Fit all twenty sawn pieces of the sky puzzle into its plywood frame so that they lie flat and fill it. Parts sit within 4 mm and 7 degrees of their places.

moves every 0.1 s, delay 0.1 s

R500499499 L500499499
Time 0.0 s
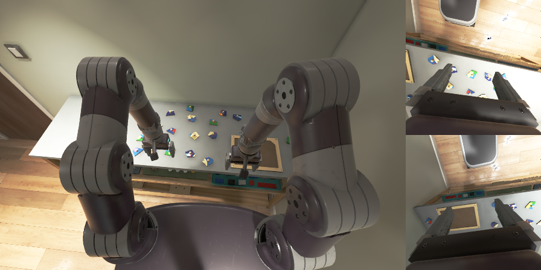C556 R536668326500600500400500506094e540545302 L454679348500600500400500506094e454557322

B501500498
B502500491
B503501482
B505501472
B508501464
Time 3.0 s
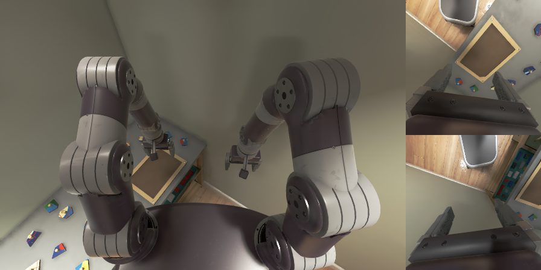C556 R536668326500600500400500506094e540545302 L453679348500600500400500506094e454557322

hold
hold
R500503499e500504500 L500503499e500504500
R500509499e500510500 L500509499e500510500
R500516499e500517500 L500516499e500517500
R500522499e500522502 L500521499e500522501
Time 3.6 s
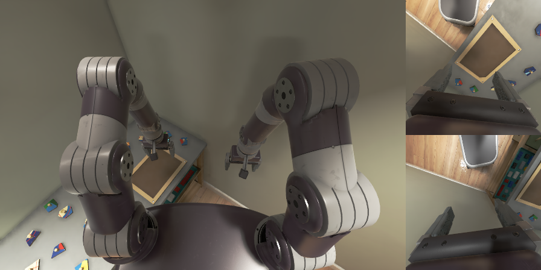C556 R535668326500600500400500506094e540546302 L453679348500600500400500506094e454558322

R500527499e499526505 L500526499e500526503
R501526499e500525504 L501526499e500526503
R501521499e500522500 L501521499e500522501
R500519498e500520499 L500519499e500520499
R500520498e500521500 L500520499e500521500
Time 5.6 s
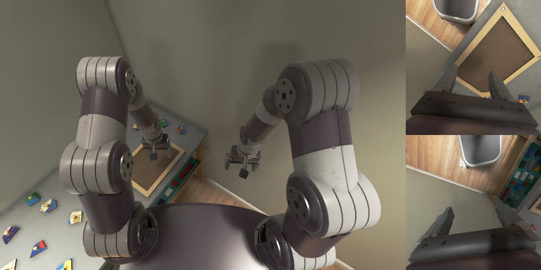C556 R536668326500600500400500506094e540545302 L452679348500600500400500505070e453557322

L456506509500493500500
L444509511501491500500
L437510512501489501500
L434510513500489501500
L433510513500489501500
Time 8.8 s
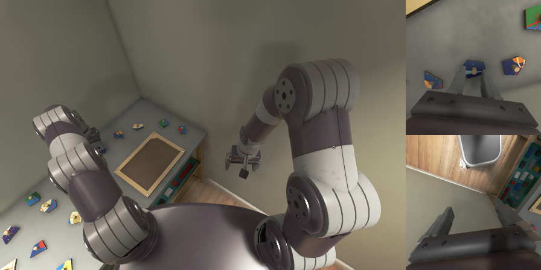C556 R536668326500600500400500506094e541545302 L369699365500600500409500458029e404597324

L501504499
L500504499
L501504500
L501503499
hold
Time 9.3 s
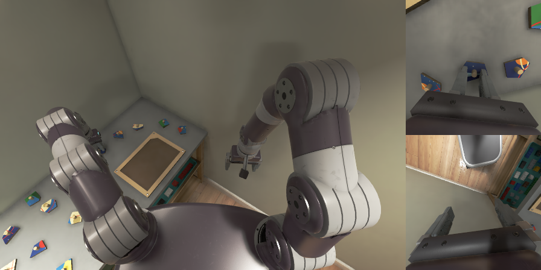C556 R536668326500600500400500506094e541545302 L369702365500600500409500458029e403600324

hold
L501498499500500500471
hold
hold
hold
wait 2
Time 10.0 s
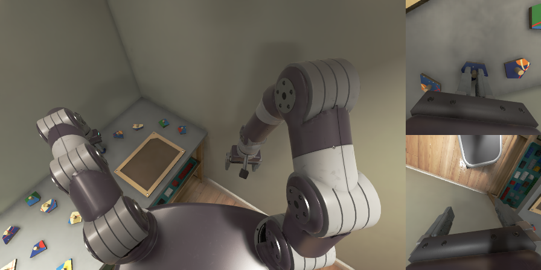C556 R536668326500600500400500506094e541545302 L369702365500600500409500458011e403600324

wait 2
L501495499
L503490498
L511481493
L520474488500499500500
L534475481
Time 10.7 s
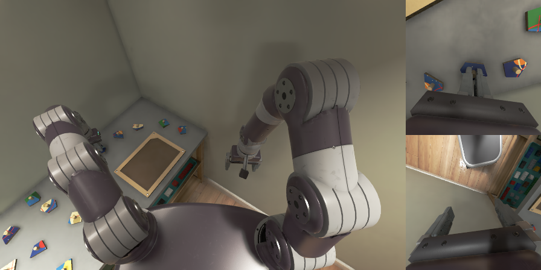C556 R536668326500600500400500506094e541545302 L372697363500600500409500458011e406589323

L546481474
L554489468499499499500
L557497466
L552503469499499499500
L544506474
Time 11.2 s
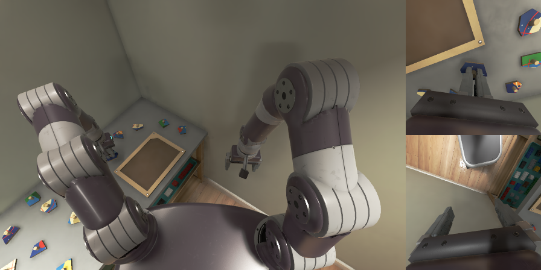C556 R536668326500600500400500506094e540545302 L395691351500600500410500456011e415573321

L532509481500499499500
L522512487
L512510493
L505506497
L501502498
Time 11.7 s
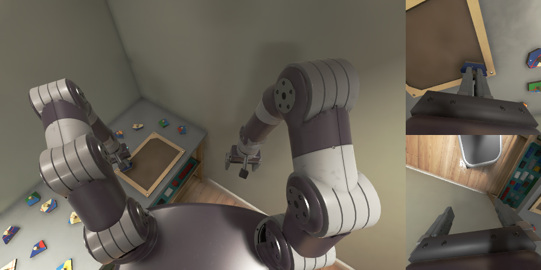C556 R536668326500600500400500506094e540545302 L410696342500600500411500455011e421572322

hold
L501499499
hold
hold
L500500499
L500501499
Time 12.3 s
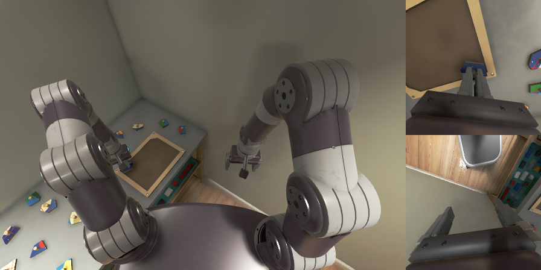C556 R536668326500600500400500506094e540545302 L410697342501600500411501455011e421573323

L501501499
hold
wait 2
L500499500
L500501500
L500502499
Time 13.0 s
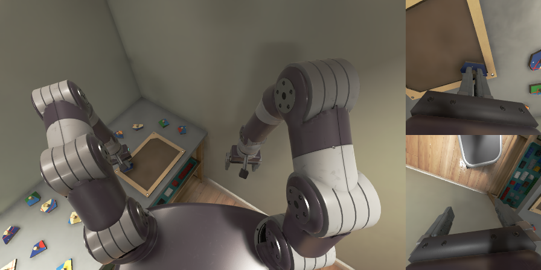C556 R536668326500600500400500506094e540545302 L410698342501600500411501455011e420574323

L500502499
L500501499
L501501499
L501502499
L500502499
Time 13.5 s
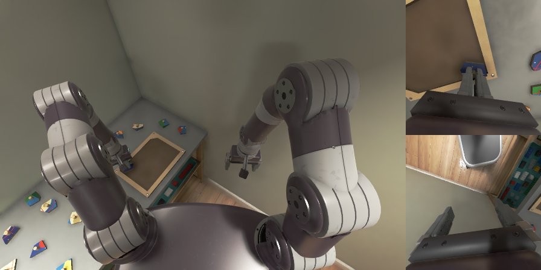C556 R536668326500600500400500506094e540545302 L410699342501600500411501455011e420575323

L499502499
L498502499
L498502499
L499501500
L499501500
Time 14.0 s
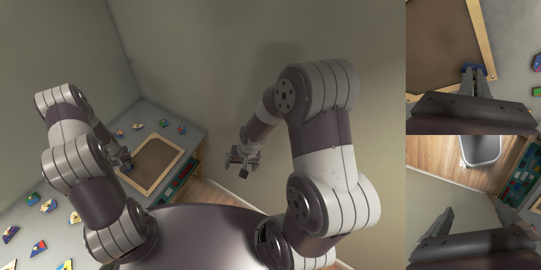C556 R536668327500600500400500506094e540545302 L409701342501600500411501455011e419577324

L499501500
hold
L499501500
hold
hold
L500499499500500500514
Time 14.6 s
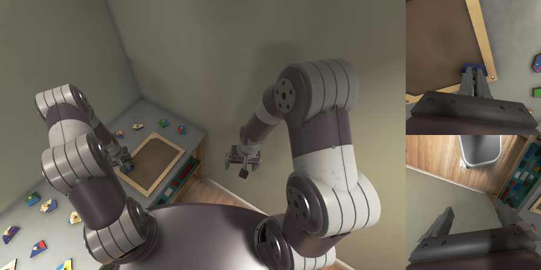C556 R536668327500600500400500506094e540545302 L409701342501600500411501455011e419577324

L500499499500500500510
hold
hold
L501497499
L500494500
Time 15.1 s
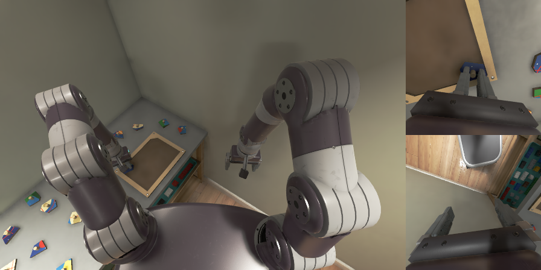C556 R536668326500600500400500506094e540545302 L409701341501600500411501455021e419577324

L499488499
L499481494
L498480483500498500503
L494485468500496500500
L490490454500494500513
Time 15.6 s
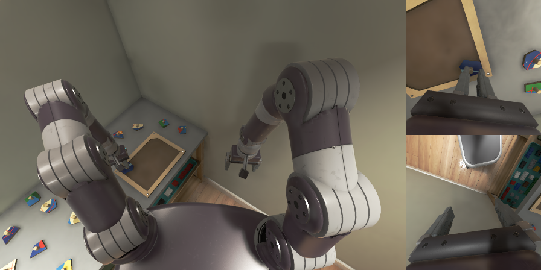C556 R536668326500600500400500506094e540545302 L408694338501600500411501454024e419571320

L487492442500492500500
L486493434499491501512
Re500500499 L486495431499490501500e467491464
Re500500498 L487499431500490500509e463496460
L487503431500491500500e466502449
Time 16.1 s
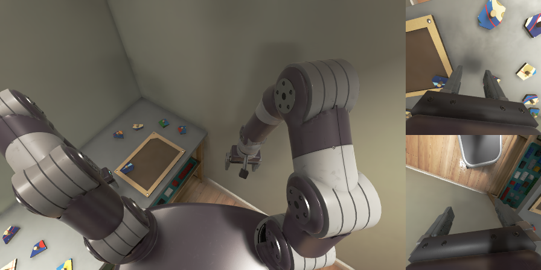C556 R536669327500600500400500506094e540546302 L401691304500600500420500440058e403564298

L487505434499491500500e473505445
L488505439499491501500e479506445
L490505448499493501500e484507453
L493507461498495501500
L495508475498496501500
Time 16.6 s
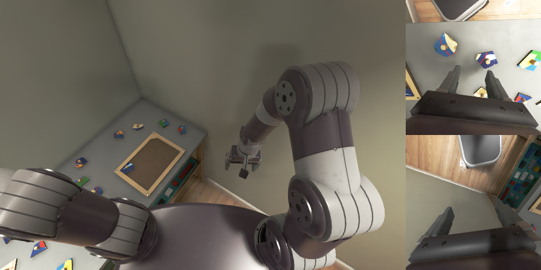C556 R536668327500600500400500506094e541546302 L394694273500600501430501429058e392567271

L498507487
L500504495
hold
hold
hold
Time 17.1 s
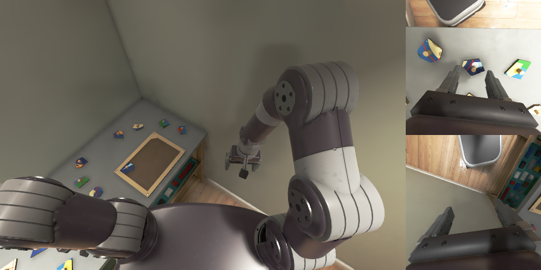C556 R536668327500600500400500506094e541546302 L393697268500600500432500427058e391570268

L501501499500500500490
L501504499
L501505499500500500482
L501505500
L502505500500500500490
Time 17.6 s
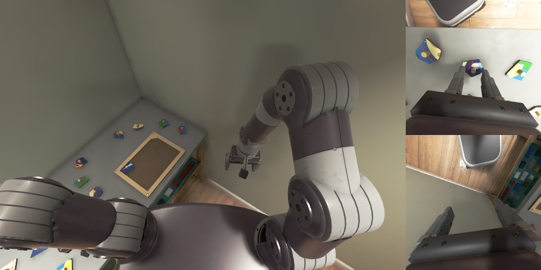C556 R536668327500600500400500506094e541546302 L393698268500600500432500427039e390571268

L502504500
L501504499
L500505499
L500505500
L501503500
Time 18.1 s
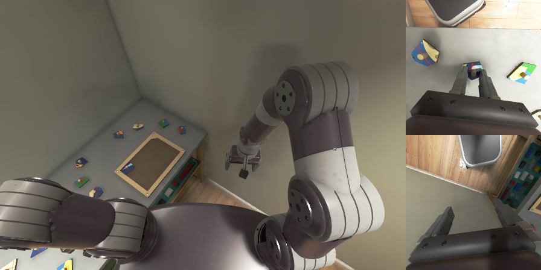C556 R536668327500600500400500506094e541546302 L394702268500600500432500427029e388575268

hold
hold
L501499500500500500471
hold
hold
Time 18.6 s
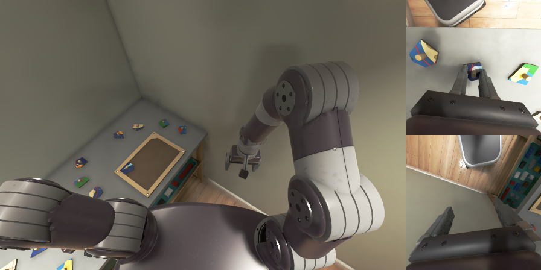C556 R536668327500600500400500506094e541546302 L394702268500600500432500427011e388575268

hold
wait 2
L500496500
L501491501
L503483508500501500500
L506476517500503500500
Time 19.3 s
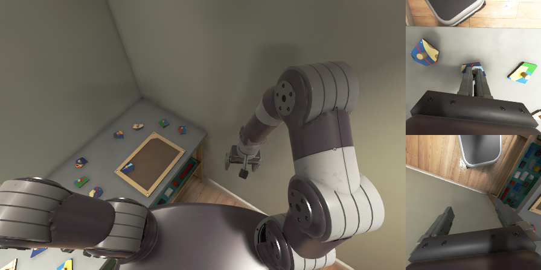C556 R536668327500600500400500506094e541546302 L394700268500600500431500427011e390572270

L510477532500505500500
L513482545501507500500
L516487555501508500500
L518490562501509499500
L519494564501510499500
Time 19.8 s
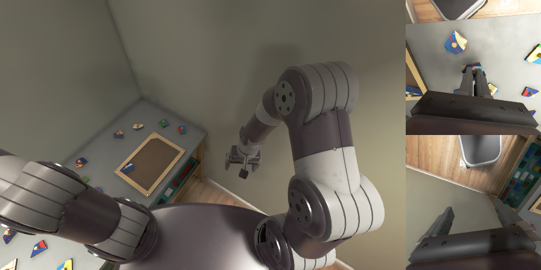C556 R536668327500600500400500506094e541546302 L399690287499600499425499434011e399563288

L518496564501511500500
L519500564501510500500
L518502564501510499500
L517504565500510500500
L517505564500510501500
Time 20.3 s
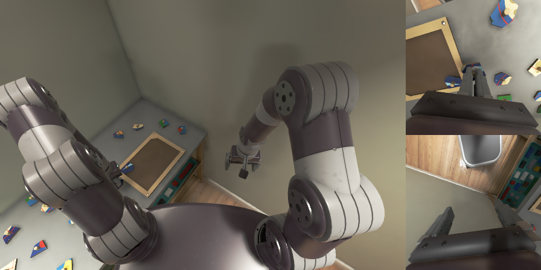C556 R536668327500600500400500506094e541546302 L410690325500600499413500451011e419565317

L517506555501508500500
L515506545501507499500
L510508533501505499500
L506511521501503500500
L504509510501502500500
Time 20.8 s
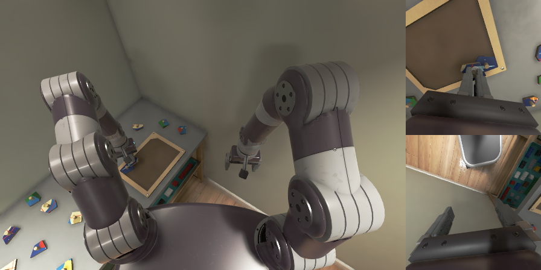C556 R536668326500600500400500506094e540546301 L416694350500600499407500463011e427573328

L502505504
L501502500
hold
hold
hold
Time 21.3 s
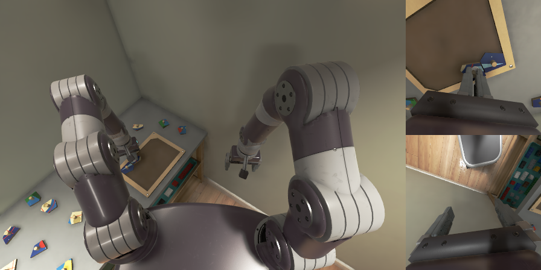C556 R536668326500600500400500506094e540546301 L417697351500600499407500464011e427574329

hold
hold
L500499499
hold
hold
hold
L500500499
L500501499
L501501499
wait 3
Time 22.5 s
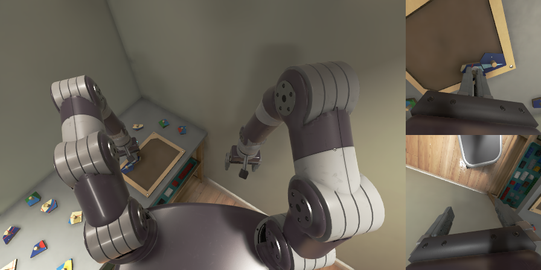C556 R536668326500600500400500506094e540546301 L417698351500600499407500464011e427575329

L501500499
L501501499
L501501500
L501502500
L501502499
L501502499
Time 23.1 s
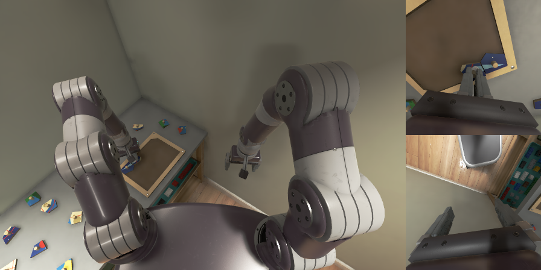C556 R536668326500600500400500506094e541546301 L417699352500600499407500464011e427576330

L500502499
L500502498
L499501498
L498501498
L498502498
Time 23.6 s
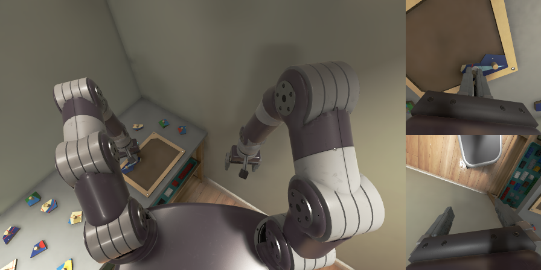C556 R536668326500600500400500506094e540546301 L417700351500600499407500464011e426577330

L499502499
L500502499
L501502499
L501502499
hold
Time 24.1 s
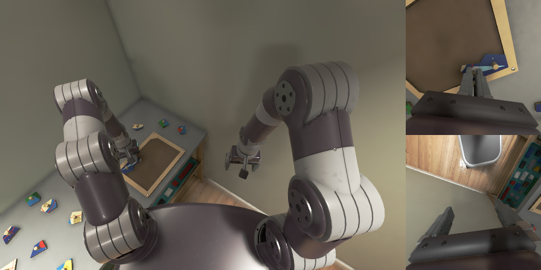C556 R536668327500600500400500506094e540546302 L416701351500600499407500464011e425578330

hold
L500499500500500500514
L500499500500500500510
hold
hold
L501498498
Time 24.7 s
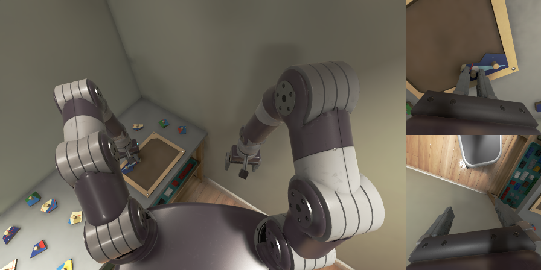C556 R536668326500600500400500506094e541546301 L416701351500600499407500464021e426578330

L501496498
L499490497
L496482494500498500500
L490481485500495500503
L481487474500491500500
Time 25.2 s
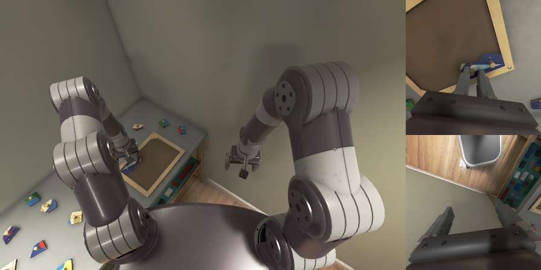C556 R536668326500600500400500506094e540546301 L415696349500600499408500462021e424573326

L472492464500486500515
L464493455500482500500
L460493448500480500527
L459492447499480501500
L458493446499479501510
